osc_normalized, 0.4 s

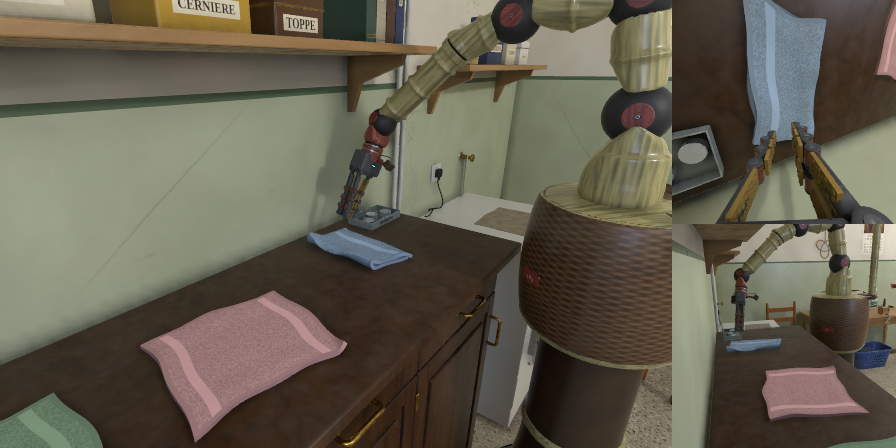R 606 -326 93, 38 18 -91, 67 62 41, 25. Camera 736 819 493, -7 -93 -36, -100 8 -1

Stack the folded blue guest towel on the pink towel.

[0.094, 0.377, 0.021, -0.320, 0.229, -0.026, 0.40]
